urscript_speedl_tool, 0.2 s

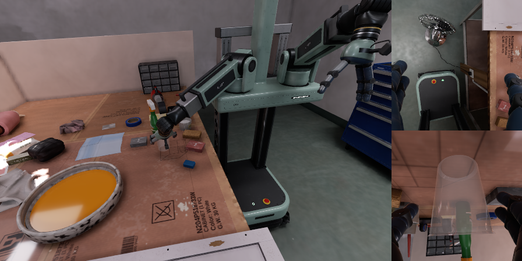R -209 529 823, -24 71 66, -94 0 -34, 106, tips 0 -62 145, 12 61 146, -12 61 146. L 448 200 528, -21 94 -26, -97 -24 -6, 126, tips 0 75 145, 12 -74 147, -12 -74 147. Camera 601, -3 51 86, 100 5 0

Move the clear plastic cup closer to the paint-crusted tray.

speedl(in_tool([0.000, 0.000, 0.000, 0.00, 0.00, 0.00]), a=5) # right
rq_move(56) # right
set_thumb([0.000, 0.035, -0.001]) # right
set_index([0.000, -0.029, -0.003]) # right
set_middle([0.000, -0.029, -0.003]) # right
speedl(in_tool([0.000, 0.000, 0.000, 0.00, 0.00, 0.00]), a=5) # left
rq_move(0) # left
set_thumb([0.000, 0.000, 0.000]) # left
set_index([0.000, 0.000, 0.000]) # left
set_middle([0.000, 0.000, 0.000]) # left
